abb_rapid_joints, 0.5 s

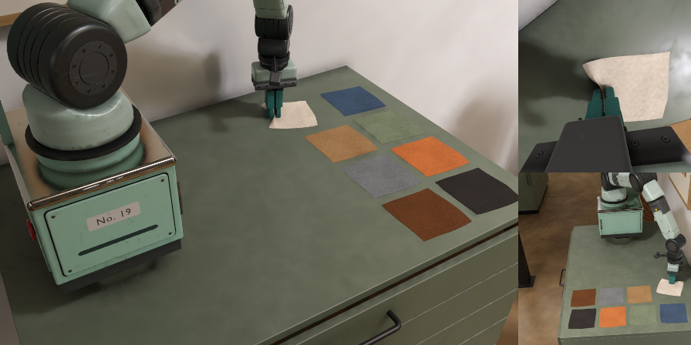R joints -18 66 15 86 -27 31 -23, 473 225 13, 0 0 -100, 95 -32 0, 7. Camera -118 -753 711, 39 69 -61, 87 -50 -1
MoveAbsJ [-18.5,66.1,14.9,86.1,-27.0,31.3,-23.4], vmax, fine, tool0;
g_MoveTo 7.2;

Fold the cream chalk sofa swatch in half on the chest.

MoveAbsJ [-18.6,66.4,14.8,86.2,-27.0,31.0,-23.3], vmax, fine, tool0;
g_MoveTo 0.3;
